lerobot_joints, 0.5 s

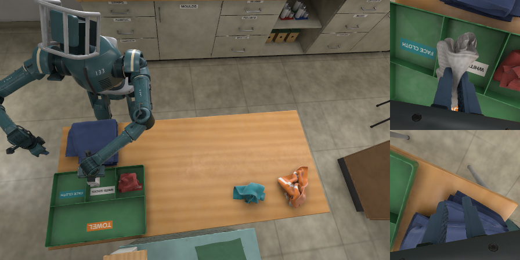R joints 73 55 -72 107 -98 96 -85, 445 -258 162, 0 0 -100, -71 -71 0, 22. L joints 96 15 -100 63 -71 72 52, 578 28 194, 3 -27 -96, -12 95 -27, 9. Torso joints 414. Base. Camera 776 454 1323, -38 7 -92, -1 100 8
{"right_j1.pos": 73.3, "right_j2.pos": 55.1, "right_j3.pos": -72.3, "right_j4.pos": 106.8, "right_j5.pos": -98.1, "right_j6.pos": 96.5, "right_j7.pos": -85.2, "right_grip.pos": 20, "left_j1.pos": 96.1, "left_j2.pos": 14.9, "left_j3.pos": -100.2, "left_j4.pos": 62.9, "left_j5.pos": -71.0, "left_j6.pos": 72.5, "left_j7.pos": 52.4, "left_grip.pos": 8, "t1.pos": 413.6, "forward.pos": 0.0, "left.pos": 0.0, "turn_left.pos": 0.0}

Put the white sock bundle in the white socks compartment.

{"right_j1.pos": 73.3, "right_j2.pos": 55.2, "right_j3.pos": -72.2, "right_j4.pos": 106.8, "right_j5.pos": -98.1, "right_j6.pos": 96.4, "right_j7.pos": -85.2, "right_grip.pos": 20, "left_j1.pos": 96.1, "left_j2.pos": 14.9, "left_j3.pos": -100.2, "left_j4.pos": 63.0, "left_j5.pos": -71.0, "left_j6.pos": 72.5, "left_j7.pos": 52.6, "left_grip.pos": 5, "t1.pos": 413.6, "forward.pos": 0.0, "left.pos": -4.9, "turn_left.pos": -0.1}
